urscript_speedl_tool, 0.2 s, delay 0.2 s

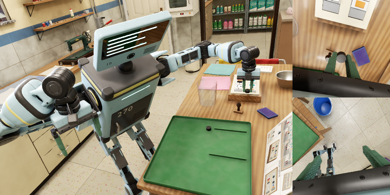R -275 420 540, 0 100 0, -78 0 -63, 110. L 469 633 1085, 1 100 -1, 91 -1 -41, 24. Base. Camera 757, -8 48 88, 99 16 0

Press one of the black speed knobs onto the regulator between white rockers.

speedl(in_tool([0.000, 0.000, 0.000, 0.00, 0.00, 0.00]), a=5) # right
rq_move(0) # right
speedl(in_tool([0.248, 0.022, 0.001, 0.00, 0.00, 0.00]), a=5) # left
rq_move(255) # left
set_base([0.000, 0.000, 0.00])
